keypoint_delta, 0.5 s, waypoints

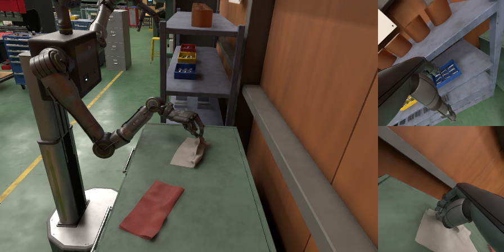R 69 579 1007, 51 84 -19, 78 -54 -30, 0, tips 20 51 146, 28 65 148, 8 64 147, -12 51 66, -26 50 60. L -248 210 1701, 0 100 0, -100 0 2, 114, tips 18 13 147, 25 -124 148, 5 -125 149, -15 -125 145, -33 -123 122. Camera 1707, 2 47 88, 100 -5 0

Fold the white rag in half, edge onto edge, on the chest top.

R485520510506495496505494496t501516493i498491496m499493496r500500500l501500500 L500500500501501499501500499t500500500
